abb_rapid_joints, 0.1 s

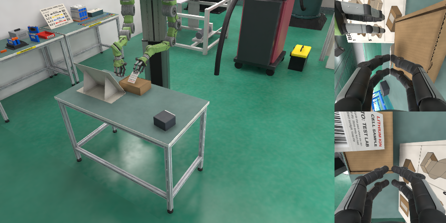R joints -5 23 52 23 41 -121 69, 624 -147 142, 0 0 -100, 92 -39 0, 5, tips 19 -10 147, 18 11 146, -18 10 147, -18 -11 146. L joints -25 -30 47 82 9 -44 14, 567 -19 154, 81 -35 -47, -43 19 -88, 0, tips 18 5 146, 18 -6 146, -18 -6 146, -18 5 145. Torso joints 766. Base. Camera 2547 658 1182, -80 -17 -58, -18 98 -3
T_ROB_R: MoveAbsJ [-5.2,22.6,52.1,23.2,41.5,-120.6,69.2], vmax, fine, tool0;
T_ROB_R: g_MoveTo 4.9;
T_ROB_R: Set_thumb [18.7,-10.3,146.6];
T_ROB_R: Set_index [18.4,10.6,146.5];
T_ROB_R: Set_middle [-18.4,10.1,146.5];
T_ROB_R: Set_ring [-18.4,-10.6,146.5];
T_ROB_L: MoveAbsJ [-24.8,-29.5,47.2,82.2,8.9,-44.0,14.1], vmax, fine, tool0;
T_ROB_L: g_MoveTo 0.0;
T_ROB_L: Set_thumb [18.1,5.2,145.6];
T_ROB_L: Set_index [18.4,-5.8,145.9];
T_ROB_L: Set_middle [-18.4,-5.9,145.6];
T_ROB_L: Set_ring [-18.4,5.2,145.4];
Set_torso [766.2];
Set_base [0.0,0.0,0.0];

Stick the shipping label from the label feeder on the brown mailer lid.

T_ROB_R: MoveAbsJ [-5.3,22.6,52.1,23.2,41.4,-120.6,69.2], vmax, fine, tool0;
T_ROB_R: g_MoveTo 5.1;
T_ROB_R: Set_thumb [17.9,-10.3,146.4];
T_ROB_R: Set_index [18.4,10.9,146.6];
T_ROB_R: Set_middle [-18.4,10.4,146.6];
T_ROB_R: Set_ring [-18.4,-10.4,146.5];
T_ROB_L: MoveAbsJ [-23.9,-28.3,46.3,80.3,11.1,-43.4,11.7], vmax, fine, tool0;
T_ROB_L: Set_thumb [18.1,-5.6,139.9];
T_ROB_L: Set_index [18.4,11.2,136.9];
T_ROB_L: Set_middle [-18.4,11.4,136.4];
T_ROB_L: Set_ring [-18.4,-11.1,137.2];
Set_base [-0.1,-0.1,0.0];
